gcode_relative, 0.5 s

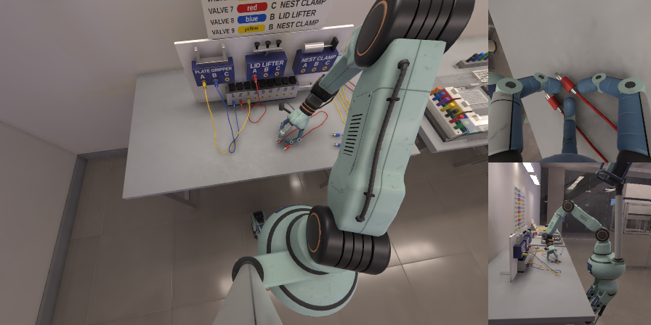R 371 -30 11, -30 53 -79, 38 -70 -61, 24, tips 0 -20 133, 18 10 132, -17 10 133. Base. Head -9 68. Camera 28 201 661, 37 -6 -93, -16 -99 0

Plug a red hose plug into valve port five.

G91 G1 X-0.6 Y0.0 Z0.1 A0.2 B0.2 C0.2 S9.9
M100 (thumb) 0.0 7.5 0.0
M100 (index) -6.2 -3.8 0.2
M100 (middle) 7.9 -4.7 0.3
